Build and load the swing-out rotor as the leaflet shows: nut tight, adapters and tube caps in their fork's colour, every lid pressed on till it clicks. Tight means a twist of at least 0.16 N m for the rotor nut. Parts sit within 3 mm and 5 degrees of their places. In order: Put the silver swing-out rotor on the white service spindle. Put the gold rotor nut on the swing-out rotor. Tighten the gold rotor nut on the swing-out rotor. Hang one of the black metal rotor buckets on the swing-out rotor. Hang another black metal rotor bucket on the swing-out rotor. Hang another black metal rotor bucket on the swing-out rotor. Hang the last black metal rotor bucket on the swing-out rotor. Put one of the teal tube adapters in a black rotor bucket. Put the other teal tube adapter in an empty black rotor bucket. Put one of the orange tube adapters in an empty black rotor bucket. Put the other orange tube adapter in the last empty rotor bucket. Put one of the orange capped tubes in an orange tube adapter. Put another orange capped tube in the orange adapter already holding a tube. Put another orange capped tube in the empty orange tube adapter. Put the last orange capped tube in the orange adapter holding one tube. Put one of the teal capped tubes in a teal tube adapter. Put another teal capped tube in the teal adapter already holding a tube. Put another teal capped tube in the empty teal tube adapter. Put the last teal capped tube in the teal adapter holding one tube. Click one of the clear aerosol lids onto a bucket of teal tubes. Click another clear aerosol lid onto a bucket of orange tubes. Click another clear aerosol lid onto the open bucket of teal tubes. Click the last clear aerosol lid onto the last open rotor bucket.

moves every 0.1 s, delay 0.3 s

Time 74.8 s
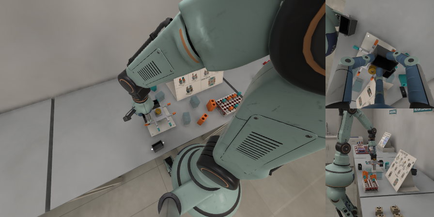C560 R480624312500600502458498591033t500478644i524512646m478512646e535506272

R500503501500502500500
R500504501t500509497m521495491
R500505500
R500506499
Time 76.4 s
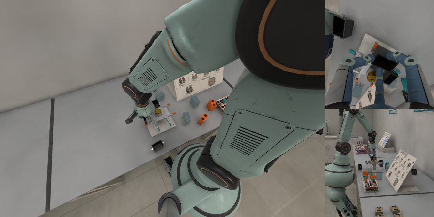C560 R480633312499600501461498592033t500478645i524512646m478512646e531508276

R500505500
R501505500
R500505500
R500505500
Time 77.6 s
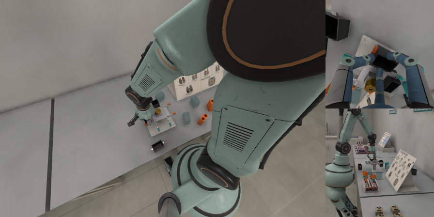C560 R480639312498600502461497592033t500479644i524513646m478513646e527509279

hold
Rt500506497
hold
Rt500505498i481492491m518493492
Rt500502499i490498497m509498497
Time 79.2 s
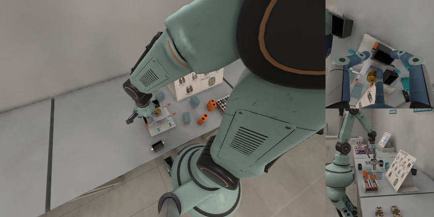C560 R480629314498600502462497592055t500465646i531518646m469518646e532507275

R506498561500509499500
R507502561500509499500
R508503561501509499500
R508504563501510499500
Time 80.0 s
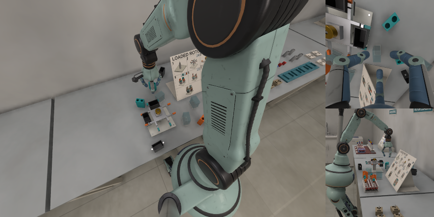C560 R487625363500600500487500599055t500465646i531518646m469518646e524517298

R511511560501513500500
R511514559501513500500
R511516560501512500500
R511518558501511501500
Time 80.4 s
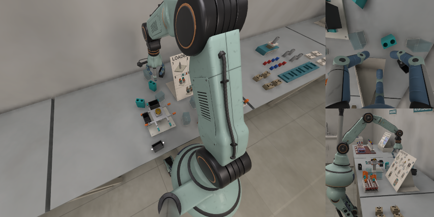C560 R492628390501600499506501600055t500465646i531518646m469518646e522531316

R510521553501511501500
R509523544502509500500
R506522530502506500500
R502520517501503500500
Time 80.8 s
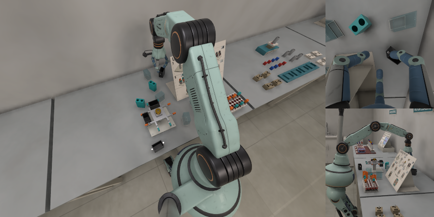C560 R497635414500600498523501597055t500465646i531518646m469518646e522552334

R500512508501502500500
R500505502
R500501500
hold
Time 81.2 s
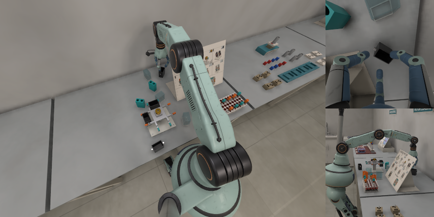C560 R499643423500600499530501596055t500465646i531518646m469518646e522567341

hold
hold
R500506501
R501513501500501501500
R501517501
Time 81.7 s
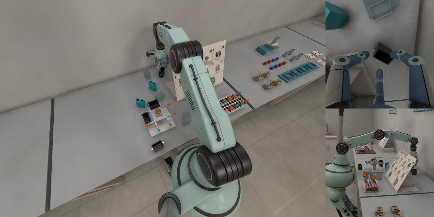C560 R499644424500600500530500595055t500465646i531518646m469518646e522566341

R501518500
R500514500
R500508500
hold
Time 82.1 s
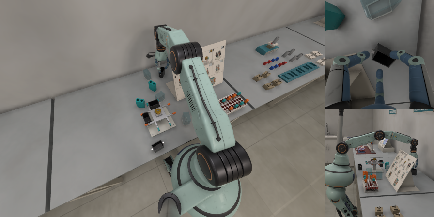C560 R500649424499600500531500595055t500465646i531518646m469518646e522569342

hold
hold
Rt500511500i490494500m510495500
hold
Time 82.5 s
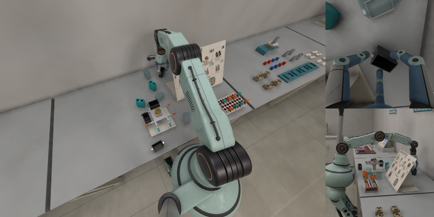C560 R500652424499600500531500595055t500465646i531518646m469518646e522569342

Rt500512500i490494500m510494500
Rt500500499i499500499m501499499
Rt500503498i492496496m508496496
Rt500509495i485492492m516492492
Rt500513494i481490490m519490490
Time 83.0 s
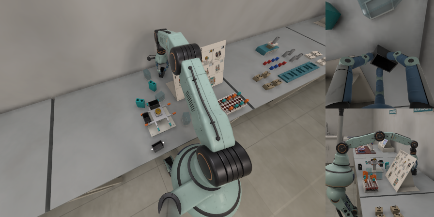C560 R500652424499600500531500595037t500476647i524513647m475514647e522569342

Ri481491491m518491491
R500494499501500501500t500510496
R499484496503500502500
R497473487504500504500m518493492
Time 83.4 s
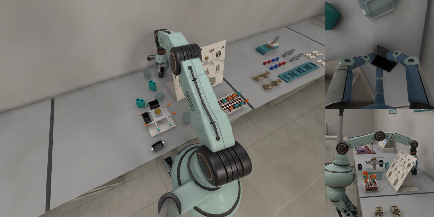C560 R500652424499600500531500595034t500477644i523511645m477512645e522569342

R493468474505500505500
R488467463503500502500
R484468455499500497500
R483471451495500493500
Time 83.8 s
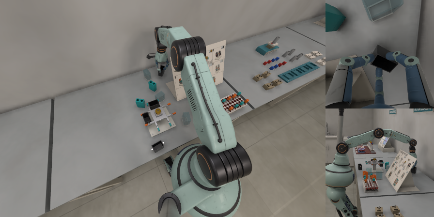C560 R499644420495600505531497595033t500478644i523511645m477511645e524553335

R487474450493500492500
R496474448494500492500i481493491
R507475447495500494500
R518477450
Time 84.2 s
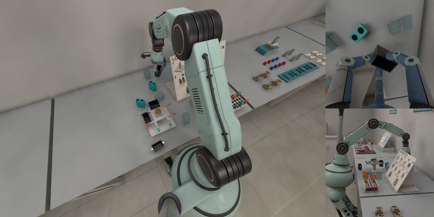C560 R492631400500600503530497595033t500478644i523511645m477512645e521535321

R528479453498500500500
R535481455499500501500m519494492
R539483457500501502500
R540487459500501503500
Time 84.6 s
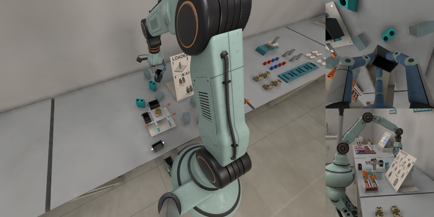C560 R497621378506600498530500595033t500478644i523512645m477512645e526520304

R537495463500500503500
R530504470500500502500i480494491
R519513481500500501500
R510514491
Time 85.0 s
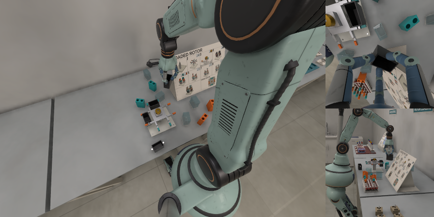C560 R513615359501600500531500595033t500478644i523512645m477512645e537509285

R504508497
hold
hold
hold
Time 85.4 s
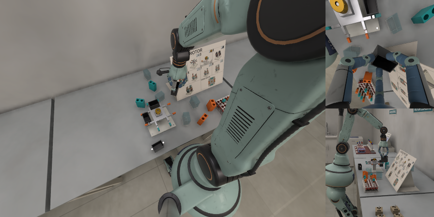C560 R520619352499600500531500595033t500478644i523512645m477512645e539508282

Rt500508497m520495492 B496499500
B484495500
R501499499 B469490500
B458487500
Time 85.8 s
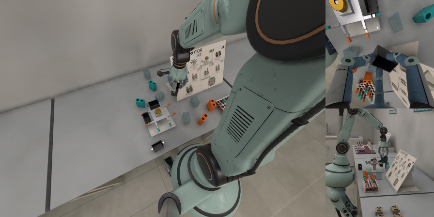C560 R520620351500600500531500595033t500478644i523512645m477512645e539508281

B455486500
Ri479494491 B460488500
B472491500
B489496500
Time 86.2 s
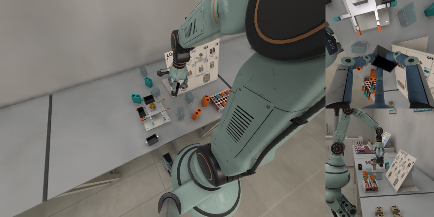C560 R520620352500600500531500595033t500479644i523512645m477513645e536508284

hold
Rt500507497m521494491
hold
hold
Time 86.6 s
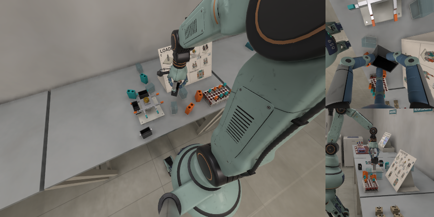C560 R520619352500600500531500595033t500479644i523513645m477513645e538508282

hold
hold
hold
R491491497500492500500
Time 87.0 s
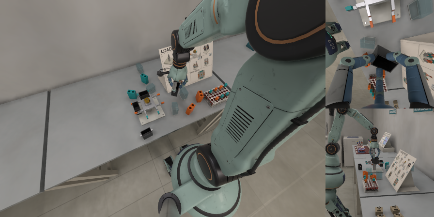C560 R520620352500600500531500595033t500479644i523512645m477513645e538508282

R481484493501483500500
R467486489501474500500
R457494486501469500500i478494491m521495491
R458509488501468501500t500506497
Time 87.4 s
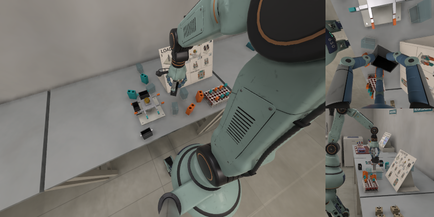C560 R516616350500600500519500598033t500479644i523512645m477513645e538508279

R466522490501470501500
R477524493501476500500i478494490
R487518496500484500500
R495509498500492501500t500506498
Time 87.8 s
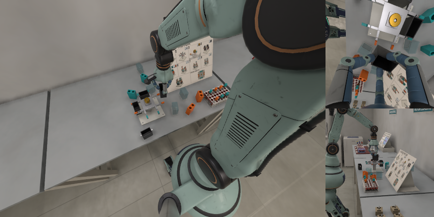C560 R499619345500600502473498596033t500479644i523513646m477513645e535508281

R499503500
R500500500
Ri477494490m522494491
hold
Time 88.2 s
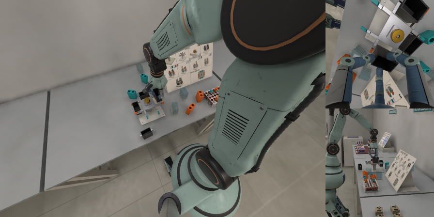C560 R495624344499600502458498591033t500479644i523513645m477513645e532509284

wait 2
R501500500500501500500t500505498
R502500501500502500500
R502501501500502500500
hold
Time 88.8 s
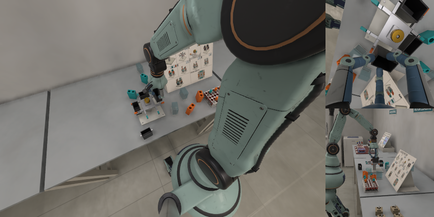C560 R495624344499600502458498591033t500479644i523513645m477513645e532509284

R501502500
R501504500m522495490
R500505500
R500505500
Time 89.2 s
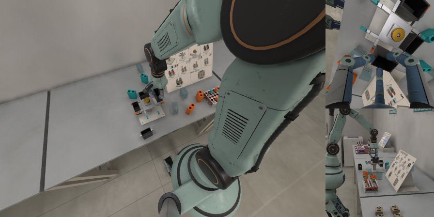C560 R496625345499600502460498592033t500479644i523513645m477513645e532510284

R500505500i477495490
R500505500
R500505500
R500505500i478495490m522495491
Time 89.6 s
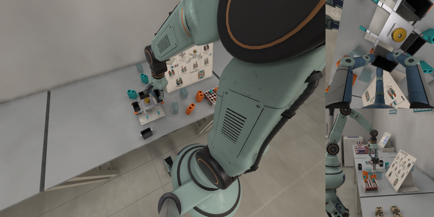C560 R496627345499600502460498592033t500479644i523513645m477513645e532510285

R500506500
R500505500t500504498
R500505500i477495490m522495490
R500505499
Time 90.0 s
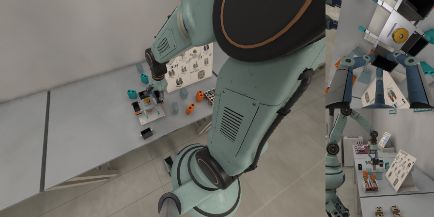C560 R496630345499600502460498592033t500479644i523513645m477513645e531511287

R500505499
R500505500i478495490
R500506500
R500505500t500504499
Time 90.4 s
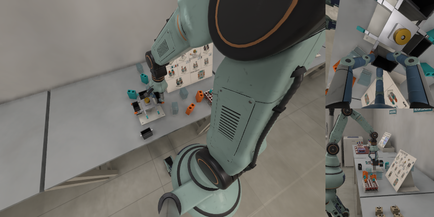C560 R496632344499600502460498592034t500479644i523513645m477513645e530511288

R500505500501500501500i477495490
R501505500
R501505500
R500505500
